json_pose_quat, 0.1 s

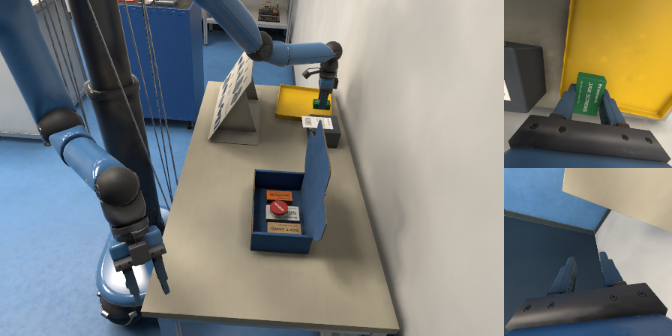R 664 -126 1032, 57 -2 -82, 3 100 0, 44. L 139 768 946, 2 1 -100, -81 59 -1, 43. Base. Camera 1038 -158 1677, -62 41 -67, 51 86 6
{"right": {"position": [0.664, -0.126, 1.032], "rotation": [0.300, 0.015, 0.954, -0.005], "gripper": 0.044}, "left": {"position": [0.139, 0.768, 0.946], "rotation": [0.010, -0.455, 0.891, -0.001], "gripper": 0.043}, "base": [0.000, 0.000, 0.000]}

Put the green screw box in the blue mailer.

{"right": {"position": [0.664, -0.127, 1.032], "rotation": [0.301, 0.015, 0.954, -0.004]}, "left": {"position": [0.106, 0.769, 1.004], "rotation": [0.031, -0.468, 0.883, -0.003], "gripper": 0.034}}
